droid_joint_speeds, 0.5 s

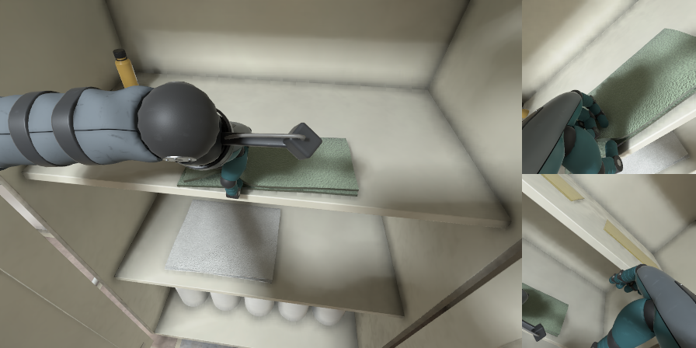R joints 169 16 -88 76 107 -109 62, 291 -35 1314, 32 -8 -94, 94 -6 33, 96, tips 15 -12 123, 21 106 124, 4 106 125, -13 107 122, -28 104 102. L joints 103 42 -84 127 65 -92 84, 424 85 953, 7 0 -100, -100 0 -7, 10, tips 17 -30 107, 17 -66 108, 6 -44 74, -10 -40 66, -21 -39 60. Torso joints 619. Camera 133 11 1263, 70 9 -71, 13 -99 0

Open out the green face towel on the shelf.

[0.00, 0.00, 0.00, 0.00, 0.00, 0.00, 0.00, 0.00, 0.000, 0.000, 0.000, 0.000, 0.000, 0.000, 0.000, 0.000, 0.000, 0.000, 0.000, 0.000, 0.000, 0.000, 0.000, 0.00, 0.00, 0.00, 0.00, 0.00, 0.00, 0.00, 0.97, 0.002, -0.004, -0.004, 0.002, 0.012, -0.006, 0.000, 0.000, -0.006, 0.000, 0.001, -0.005, 0.000, 0.000, -0.005, 0.000]
